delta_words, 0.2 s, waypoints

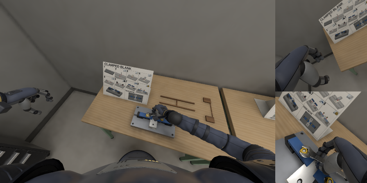R 127 688 300, -22 97 2, -15 -5 99, 15, tips 15 32 124, 24 62 125, 6 61 125, -10 42 57, -21 41 51. L -434 407 221, 0 100 0, -16 0 -99, 49, tips 15 -15 124, 24 -78 125, 6 -79 125, -10 -40 66, -21 -39 60. Base. Camera 771, 0 80 59, 100 0 0

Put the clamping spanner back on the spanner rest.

R right 1 up 4 tipright 3 close 14t501515495i499491497m500492497r500501499l500501499 L right 0 tipaway 0 open 1t500500500i500500500m500500500r500500499l500500500 B500500500
